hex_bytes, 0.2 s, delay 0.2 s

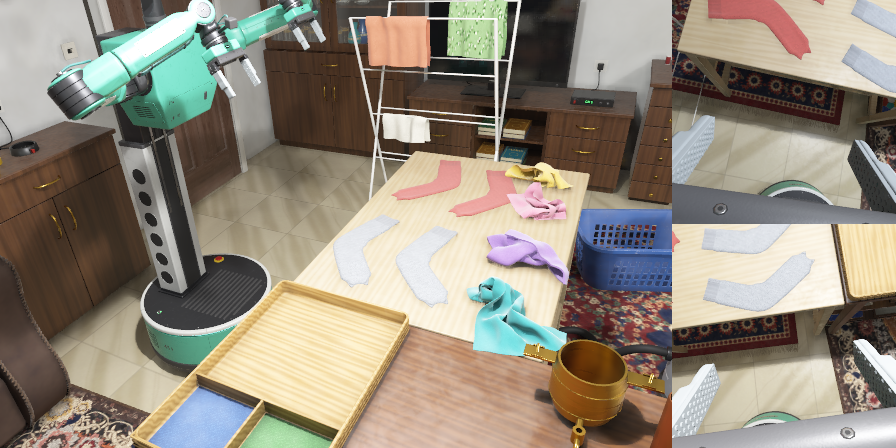R -276 385 1415, 45 87 -22, -43 0 -90, 110. L -101 372 1877, 45 87 -22, -43 0 -90, 110. Base. Camera 1668, -3 51 86, 100 7 0

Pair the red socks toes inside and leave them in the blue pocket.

7F18067ED8008008000007F18067EC80080080000083D7FB7F3
